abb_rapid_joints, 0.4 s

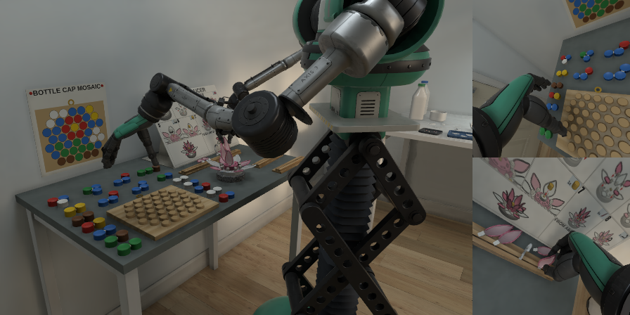R joints -44 73 12 99 42 -44 63, 321 -536 66, -14 10 -98, 76 -63 -18, 10, tips 15 29 124, 15 64 125, 6 44 74, -10 40 66, -22 39 59. L joints 45 15 -56 85 14 -76 53, 549 14 166, 0 0 -100, -100 0 0, 96, tips 15 12 123, 21 -106 124, 4 -106 125, -13 -107 122, -28 -104 102. Torso joints 356. Base. Camera 279 882 476, 0 -95 -32, -100 0 1
T_ROB_R: MoveAbsJ [-43.6,72.9,12.4,99.0,42.0,-43.9,63.3], vmax, fine, tool0;
T_ROB_R: g_MoveTo 9.7;
T_ROB_R: Set_thumb [15.1,29.1,124.2];
T_ROB_R: Set_index [15.4,64.2,125.2];
T_ROB_R: Set_middle [6.3,43.5,74.3];
T_ROB_R: Set_ring [-9.9,40.0,66.2];
T_ROB_R: Set_little [-21.7,38.5,59.3];
T_ROB_L: MoveAbsJ [44.7,15.2,-56.0,85.2,13.9,-76.3,52.9], vmax, fine, tool0;
T_ROB_L: g_MoveTo 96.0;
T_ROB_L: Set_thumb [15.1,12.0,123.1];
T_ROB_L: Set_index [21.1,-105.7,124.2];
T_ROB_L: Set_middle [4.0,-106.2,125.3];
T_ROB_L: Set_ring [-12.5,-106.9,121.6];
T_ROB_L: Set_little [-28.1,-104.4,102.2];
Set_torso [356.1];
Set_base [0.0,0.0,0.0];

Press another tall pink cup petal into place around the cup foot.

T_ROB_R: MoveAbsJ [-43.3,72.9,12.1,98.9,41.8,-43.8,63.5], vmax, fine, tool0;
T_ROB_R: g_MoveTo 3.9;
T_ROB_R: Set_thumb [15.1,33.1,124.2];
T_ROB_R: Set_index [15.4,60.2,125.2];
T_ROB_R: Set_middle [6.2,43.7,74.7];
T_ROB_R: Set_ring [-10.2,40.1,66.7];
T_ROB_R: Set_little [-21.4,38.5,59.2];
Set_base [0.1,0.0,0.0];
